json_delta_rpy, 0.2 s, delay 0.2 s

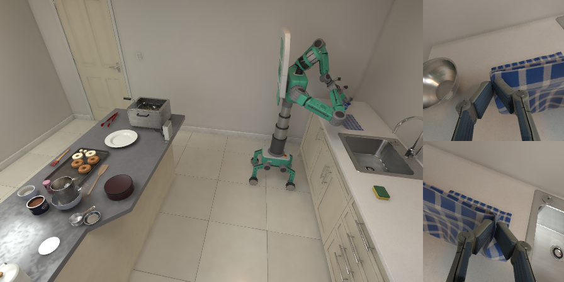R 493 -132 260, 79 21 -58, 25 -97 -1, 5. L 492 106 259, 82 1 -58, 1 -100 -1, 4. Base. Camera -382 -2172 1107, -15 80 -58, 98 19 1

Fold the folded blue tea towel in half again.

{"right": {"position": {"x": 2.5, "y": 1.2, "z": -5.1}, "rotation": {"roll": -1.3, "pitch": 7.5, "yaw": -3.7}, "grip": 0.00}, "left": {"position": {"x": 1.8, "y": 0.0, "z": -5.1}, "rotation": {"roll": -0.2, "pitch": 7.5, "yaw": 0.1}, "grip": 0.05}}
